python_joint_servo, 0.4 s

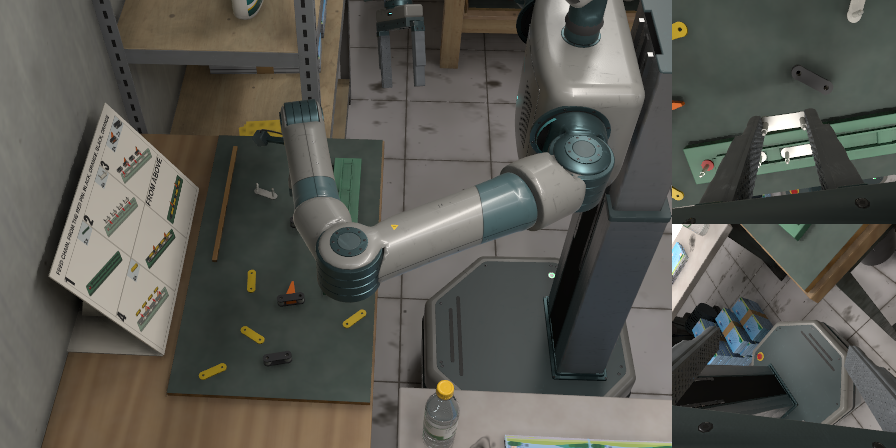R joints 46 83 -55 135 -65 59 -172, 359 -247 105, -8 68 -73, 51 -60 -61, 128. L joints 93 33 -94 112 91 -87 75, 548 123 96, 0 0 -100, -6 -100 0, 43. Torso joints 692. Base. Camera 399 1239 1496, 5 -61 -79, -100 -5 -3
right.servo_j([0.798, 1.450, -0.952, 2.364, -1.137, 1.033, -3.005])
right.gripper.move(0.128)
left.servo_j([1.621, 0.580, -1.641, 1.955, 1.589, -1.516, 1.317])
left.gripper.move(0.043)
torso.move(0.692)
base.move(0.000, 0.000, 0.000)

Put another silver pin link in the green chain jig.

right.servo_j([0.798, 1.450, -0.952, 2.365, -1.138, 1.033, -3.004])
left.servo_j([1.607, 0.449, -1.632, 2.042, 1.579, -1.512, 1.572])
left.gripper.move(0.035)
